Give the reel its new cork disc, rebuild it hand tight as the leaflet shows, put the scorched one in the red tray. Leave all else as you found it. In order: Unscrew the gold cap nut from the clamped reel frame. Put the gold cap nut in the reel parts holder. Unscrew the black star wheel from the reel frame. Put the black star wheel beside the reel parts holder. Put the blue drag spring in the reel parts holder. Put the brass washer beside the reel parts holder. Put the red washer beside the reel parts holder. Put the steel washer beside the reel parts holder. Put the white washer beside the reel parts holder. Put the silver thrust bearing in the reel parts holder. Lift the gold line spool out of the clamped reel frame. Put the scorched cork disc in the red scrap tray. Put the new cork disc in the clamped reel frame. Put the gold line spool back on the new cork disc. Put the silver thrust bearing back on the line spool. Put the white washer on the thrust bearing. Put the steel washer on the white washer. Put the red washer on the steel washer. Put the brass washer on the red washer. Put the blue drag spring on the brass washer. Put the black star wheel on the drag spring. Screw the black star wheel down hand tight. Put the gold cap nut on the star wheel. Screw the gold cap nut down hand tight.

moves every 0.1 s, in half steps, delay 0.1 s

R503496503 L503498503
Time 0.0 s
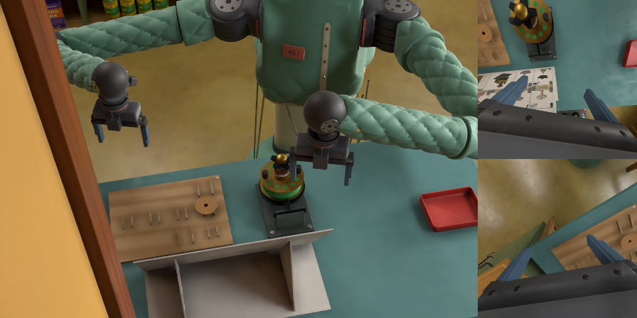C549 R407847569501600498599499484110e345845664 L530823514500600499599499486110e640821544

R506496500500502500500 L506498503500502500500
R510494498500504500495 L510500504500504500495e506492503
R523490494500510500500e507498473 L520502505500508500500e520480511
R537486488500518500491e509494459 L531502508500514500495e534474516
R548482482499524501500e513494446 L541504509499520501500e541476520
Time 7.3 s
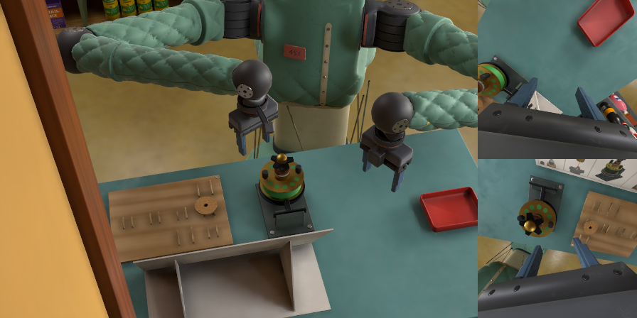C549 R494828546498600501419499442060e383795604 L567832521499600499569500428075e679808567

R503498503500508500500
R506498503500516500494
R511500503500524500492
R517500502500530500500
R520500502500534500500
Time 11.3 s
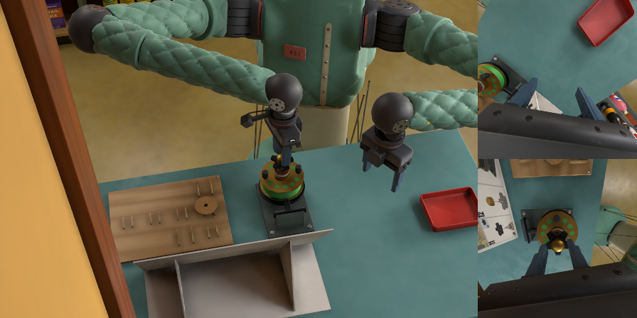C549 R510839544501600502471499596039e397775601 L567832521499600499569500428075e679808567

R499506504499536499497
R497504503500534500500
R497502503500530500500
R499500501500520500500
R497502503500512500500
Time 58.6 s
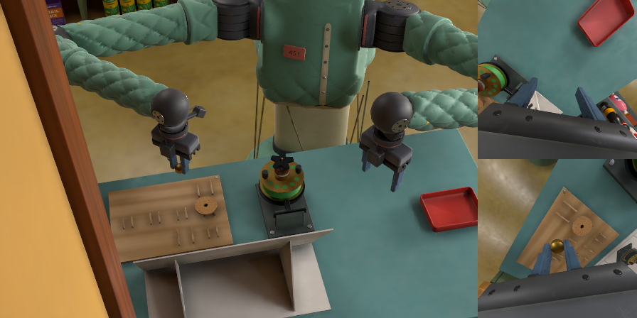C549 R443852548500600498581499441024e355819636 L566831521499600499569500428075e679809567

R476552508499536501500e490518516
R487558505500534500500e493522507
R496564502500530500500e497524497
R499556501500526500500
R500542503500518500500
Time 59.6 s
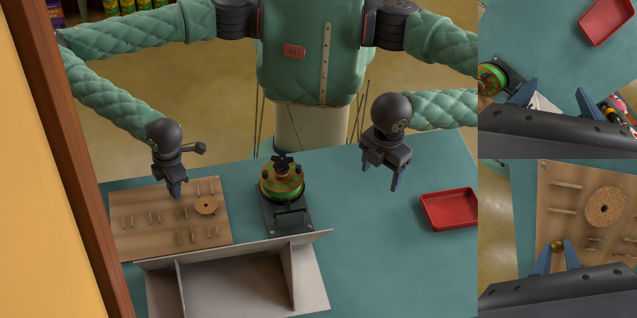C549 R439875549499600499551500414024e353825640 L566831521500600499569500428075e679808567

hold
hold
R503496500
hold
R504496501
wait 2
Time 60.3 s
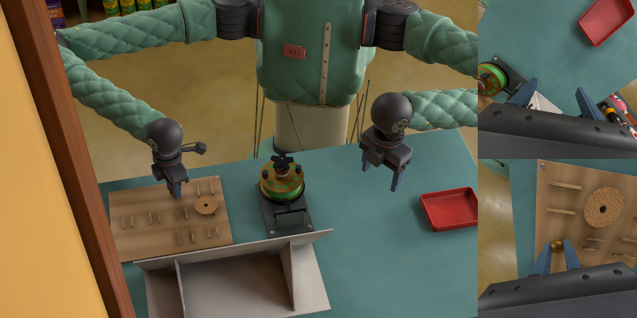C549 R439874549499600499551499414024e353825640 L566831521500600499569500428075e679808567

R501500501
R500504503
R500506503
R501504501
R503502500
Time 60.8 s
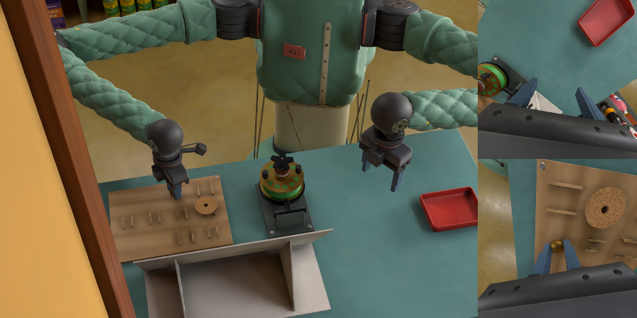C549 R439876549499600499551500414024e353826640 L566831521500600499569500428075e679808567

R503502500
R501504501
hold
R501504501500500500500
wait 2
R501502501
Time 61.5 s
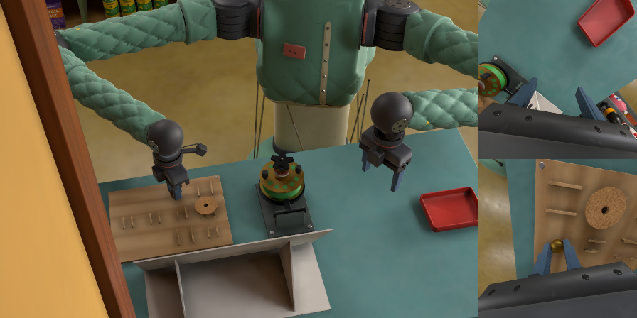C549 R439876549499600498551499414024e353826640 L566832521500600499569500428075e679808567

R501498501500500500516
hold
hold
hold
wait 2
R501492501500502500500
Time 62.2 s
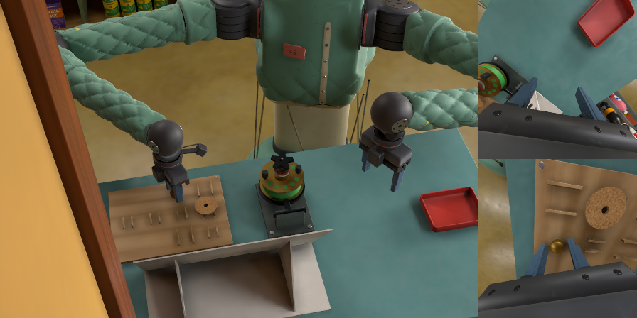C549 R439876549499600498551499414040e353826640 L566831521500600499569500428075e679808567

R501488501
R501482501500504500500
R501476501500506500506
R501466501500510500500
R501458501500514500505e507482490
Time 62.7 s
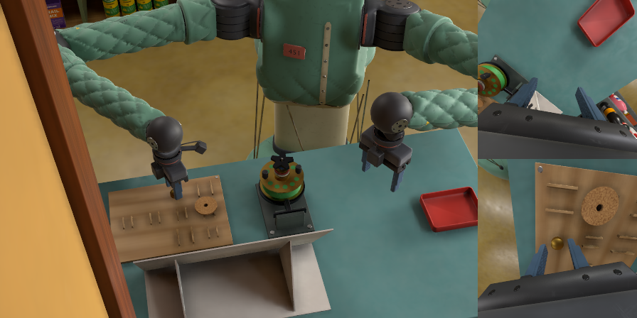C549 R439871549499600498546499411042e353825640 L566831521500600499569500428075e679808567

R506454500500520500500
R508454500500526500500
R514456500500530500500
R516460501500534503503
R518464501500536500500
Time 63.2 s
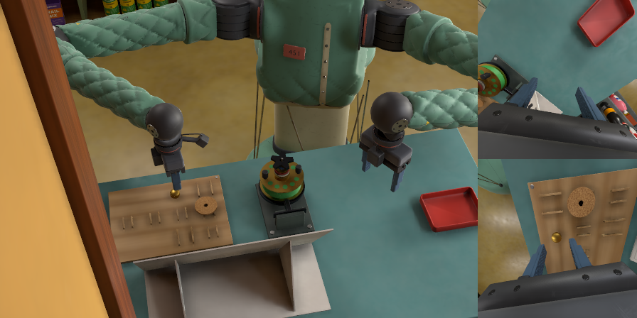C549 R442860549498600499522499402045e355819637 L566831521500600499569500428075e679808567

R521468501500538500505
R521470501500538500500e514482477
R520470502500536500500e514480480
R518470501500536500500e514484480
R518470501500538500500e514484477
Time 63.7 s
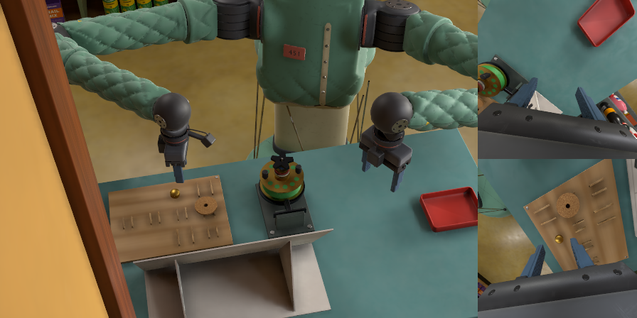C549 R448851548498600500482499402050e357814634 L566832521500600499569500428075e679809567

R518468501500538500500
R520470500500536500504
R521472501500536500500
R523470500499538501505
R524472501499538501500
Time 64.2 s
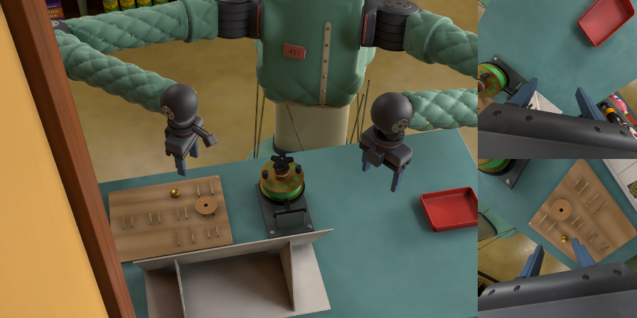C549 R453844548498600500452499412055e360809630 L566832521500600499569500428075e679808567

R524474501500538500500e517480480
R523476502500538500500e517480480
R523476500500536500503e517482480
R524478498500536500500
R525480499500538500500
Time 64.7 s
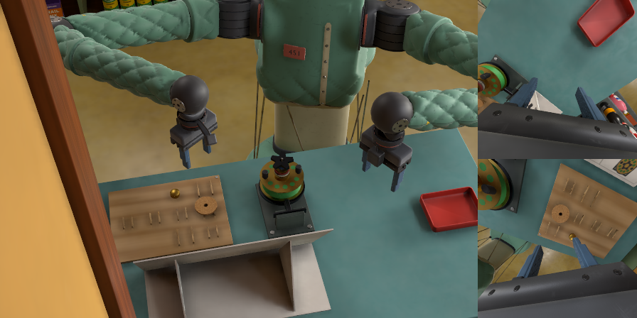C549 R459839547498600501424499435058e363803627 L566832521500600499569500428075e679809567

R527480501500538500500
R528482502500538500503
R531484502500536500500
R531484502499538499500
R531488502499538499500e521480478
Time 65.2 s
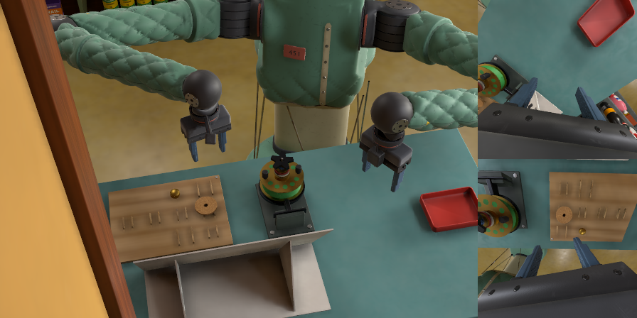C549 R468834546499600502404499470061e368798622 L566832521499600499569500428075e679809567

R533490504500536500500e522478477
R534490502500536500500e525482474
R535490501500538500503e525484474
R537492502500538500500e526484473
R535494504500536500500e525484474
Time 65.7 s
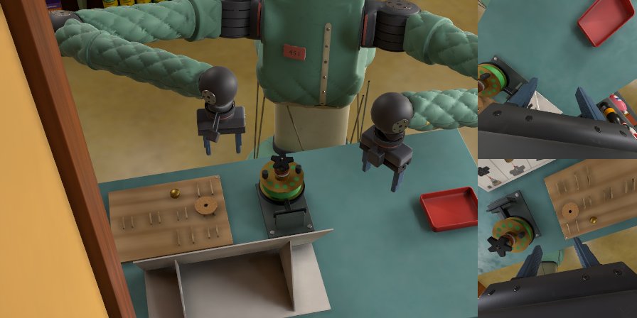C549 R478833546499600502400499506064e373792618 L567832521499600499569500428075e679809567

R538494503500536500500
R540496502500536500500
R537498502500536500500
R537496502500538500500
R537494502499538499506
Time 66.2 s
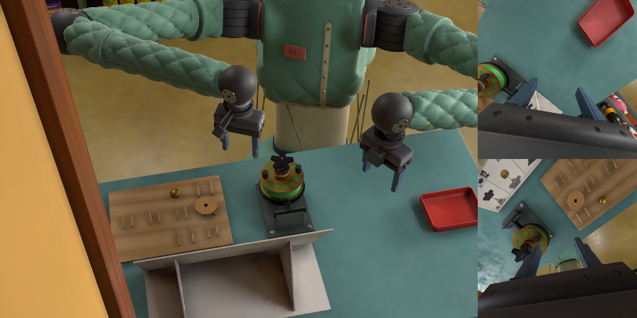C549 R488832546500600503409499541064e380786613 L567832521499600499569500428075e679808567

R540496502499538499503
R537496502500536500500e532478478
R537496502500536500500
R537496502500536500500
R537496502500538500500
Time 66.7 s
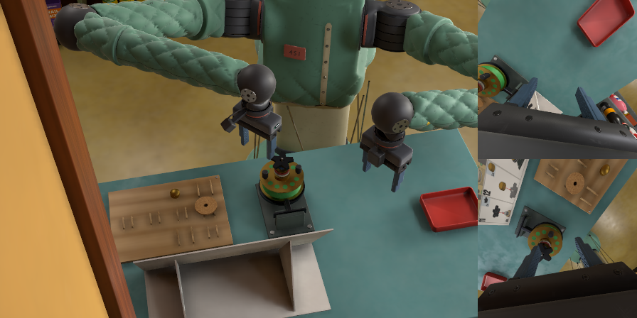C549 R499832545501600502429499570067e387779608 L567832521499600499569500428075e679809567

R534498502500538500500
R533502504500538500505
R528504502499536499500
R524506501499534499497
R518510501500532500500e522488485
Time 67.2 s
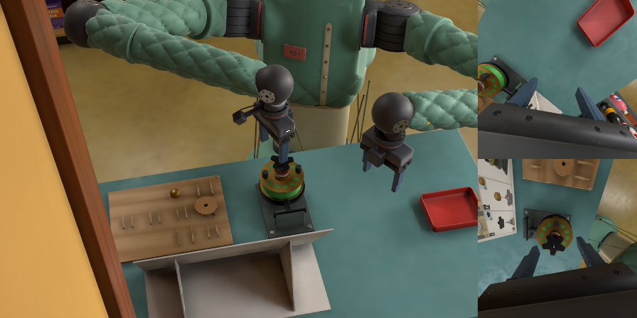C549 R506833545501600502454499589069e394774605 L567832521499600499569500428075e679809567

R516512501500530500500
R513510501500524500500
R507508501500520500500
R504506501499516499500
R504504501499512499500
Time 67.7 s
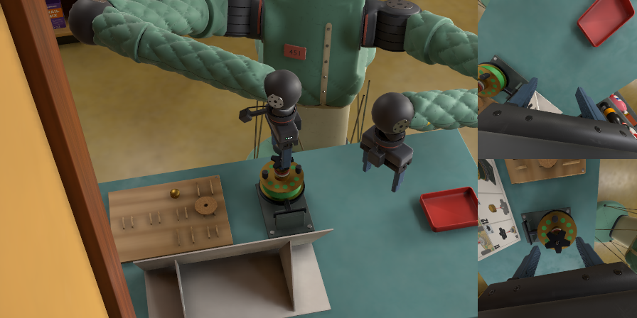C549 R509837544502600501476499597069e398771604 L567832521499600499569500428075e679808567

R501502501500508500500
R501500501500504500500
R500498503500502500500
hold
hold
hold
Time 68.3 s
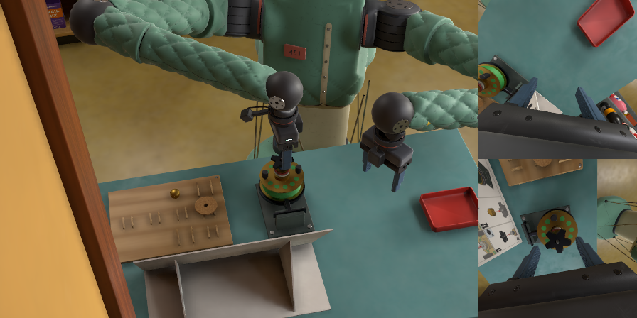C549 R510837544502600502480499598069e398771603 L567832521499600499569500428075e679808567

hold
R496498504
hold
R497498503
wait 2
R499502501
R499506501
R497512503500502500500
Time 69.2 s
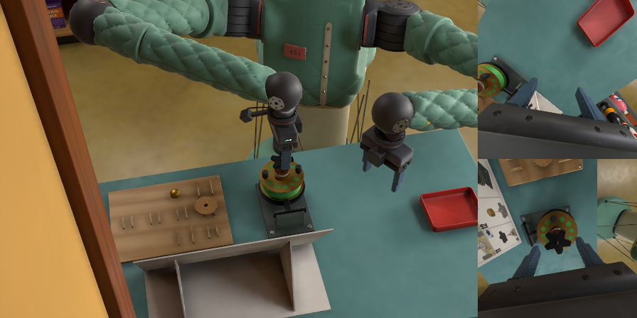C549 R510838544502600502480499598069e398772603 L567832521499600499569500428075e679808567

R497518503500502500503
R497522503500502500500
R500520503
R500512503499502499496
R500506503
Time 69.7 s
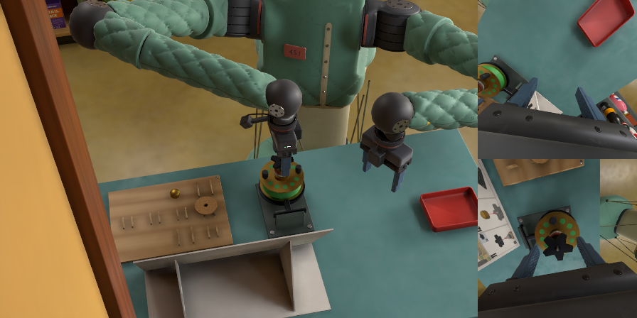C549 R510844544502600501482499598072e398774602 L567832521499600499569500428075e679808567

R497502503500500500500
hold
hold
R500496503500500500460
R500496503500500500460
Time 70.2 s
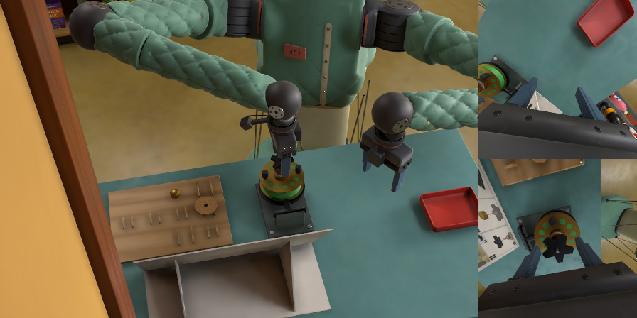C549 R510844544502600502482499598056e398774602 L567832521499600499569500428075e679808567

R500496503499500499490
R500496503499500499490
R500496503500500500490
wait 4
R500496503500496500500
R500496503500492500500
R500496503500486500500
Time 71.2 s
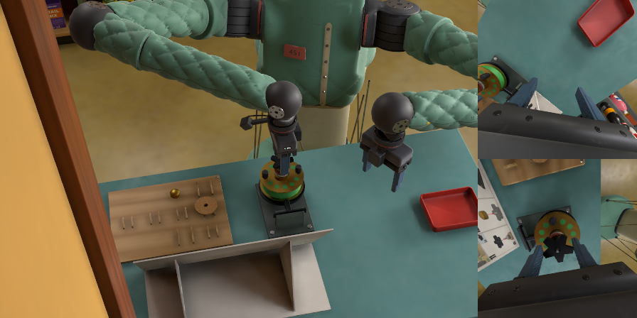C549 R510844544502600502480499598056e398774602 L567832521499600499569500428075e679808567

R500496503499480499500
R500496503499476499500
R499496504500472500500
R499496504500470500500
R500496503499472499500
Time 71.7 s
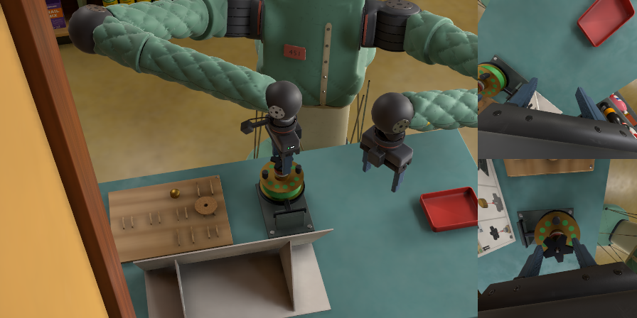C549 R510844544501600502462499592056e397777600 L567832521499600499569500428075e679808567

R500496503499478499500e501510493
R500496503500486500500
R500496503500492500500
hold
hold
